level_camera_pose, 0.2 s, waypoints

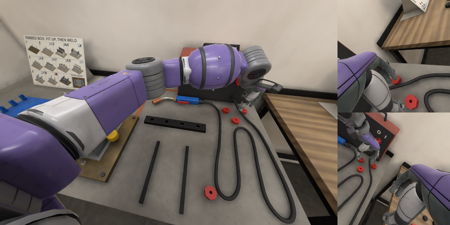R 417 185 119, 0 100 0, 24 0 97, 43, tips 15 17 124, 24 76 125, 6 76 126, -10 40 66. L 325 327 361, 0 100 0, -84 0 -55, 46, tips 15 -17 124, 23 -77 125, 6 -78 125, -10 -40 66. Base. Camera 435, 0 71 70, 100 0 0
R604546280500600500524500597043t500500500i500500500m500500500r500500500 L581582340500600500416500445046t500500500i500500500m500500500r500500500 B500500500

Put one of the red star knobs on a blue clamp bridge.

Rr500500499 L581583340500600500416500445046t500499500
